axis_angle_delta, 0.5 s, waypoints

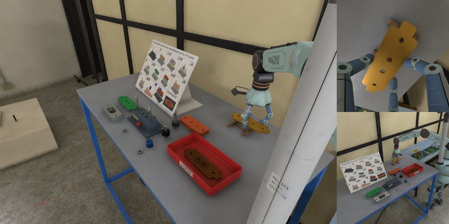R 329 590 57, 0 1 -100, 99 13 0, 59, tips 0 -50 147, 27 17 146, -26 17 145. Base. Camera -294 96 568, 37 76 -53, 89 -46 -4

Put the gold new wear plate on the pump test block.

position: -2.9 -18.7 6.1; rotation: -0.35 0.24 0.90 0.6; gripper: 4.4; thumb: 0.0 1.3 -0.1; index: -0.1 -0.9 -0.2; middle: 0.1 -0.9 -0.2
base: 0.0 0.0 0.0
